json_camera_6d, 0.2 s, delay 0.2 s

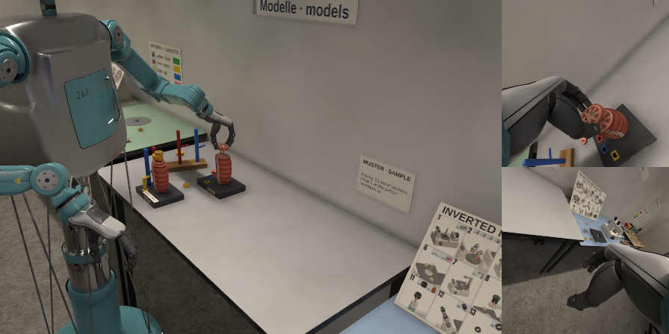R -303 206 943, 1 91 41, 97 9 -23, 65, tips 15 7 125, 21 87 126, 4 87 125. L -101 -84 1570, 2 90 43, -81 26 -52, 36, tips 15 -16 124, 22 -68 126, 4 -68 126. Base. Camera 750, 0 -91 -41
{"right": {"position": [-0.303, 0.206, 0.943], "rotation": [0.245, -0.397, 0.885, 0.969, 0.092, -0.227], "gripper": 0.065, "thumb": [0.015, 0.007, 0.125], "index": [0.021, 0.087, 0.126], "middle": [0.004, 0.087, 0.125]}, "left": {"position": [-0.101, -0.084, 1.570], "rotation": [0.580, 0.337, -0.742, -0.815, 0.260, -0.518], "gripper": 0.036, "thumb": [0.015, -0.016, 0.124], "index": [0.022, -0.068, 0.126], "middle": [0.004, -0.068, 0.126]}, "base": [0.000, 0.000, 0.000]}

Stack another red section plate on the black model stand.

{"right": {"position": [-0.303, 0.206, 0.943], "rotation": [0.245, -0.397, 0.885, 0.969, 0.092, -0.227], "gripper": 0.065, "thumb": [0.015, 0.007, 0.125], "index": [0.021, 0.087, 0.126], "middle": [0.004, 0.087, 0.125]}, "left": {"position": [-0.101, -0.081, 1.571], "rotation": [0.580, 0.337, -0.741, -0.814, 0.260, -0.519], "gripper": 0.022, "thumb": [0.016, -0.032, 0.122], "index": [0.021, -0.058, 0.123], "middle": [0.004, -0.063, 0.123]}, "base": [0.000, 0.000, 0.000]}
